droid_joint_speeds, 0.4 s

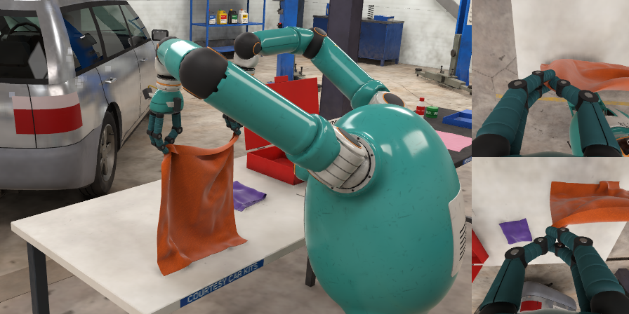R joints 126 51 -82 104 115 -88 4, 402 -49 319, 11 -1 -99, 26 96 2, 0, tips 0 0 142, 12 1 146, -12 -5 142. L joints 132 70 -103 99 -62 83 -56, 470 207 320, 10 -1 -99, -27 -96 -2, 0, tips 0 6 145, 12 0 146, -12 -3 147. Torso joints 475. Base. Camera -277 1293 717, 43 -85 -30, -89 -46 4

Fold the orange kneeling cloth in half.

[-0.25, -0.06, -0.17, -0.25, -0.31, 0.17, -0.29, 1.00, 0.000, 0.000, 0.000, 0.000, 0.000, 0.000, 0.000, 0.000, 0.000, -0.32, -0.33, -0.02, -0.38, -0.17, -0.28, -0.11, 1.00, 0.000, 0.000, 0.000, 0.000, 0.000, 0.000, 0.000, 0.000, 0.000, 0.001, 0.000, 0.000, 0.000]
